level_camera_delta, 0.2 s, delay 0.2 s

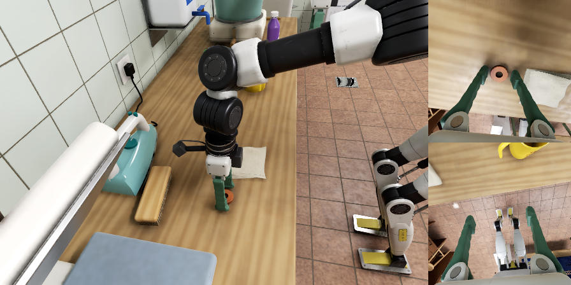R 278 347 823, 0 100 0, 22 0 97, 124. L -10 550 429, 1 100 -1, 22 0 98, 57. Camera 567, -4 66 75, 100 7 0

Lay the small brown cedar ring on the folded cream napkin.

R500500500 L500502500501500500499
